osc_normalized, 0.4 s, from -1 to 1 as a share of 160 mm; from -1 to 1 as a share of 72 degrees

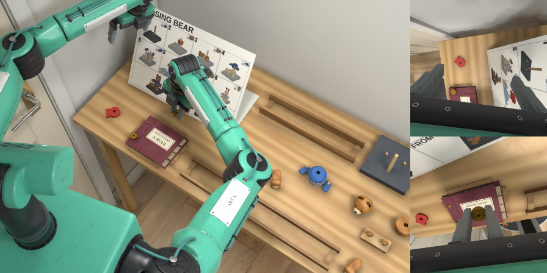R 660 29 125, -11 16 -98, -37 -92 -11, 22. L 779 229 288, -6 34 -94, 85 -48 -23, 110. Base. Camera -145 -461 1522, 46 23 -86, 38 -92 -4

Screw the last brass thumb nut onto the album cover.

[-0.059, 0.529, -0.204, -0.049, -0.102, 0.497, 1.00, 0.000, 0.004, -0.001, 0.000, 0.000, 0.000, -1.00, 0.000, 0.000, 0.000]
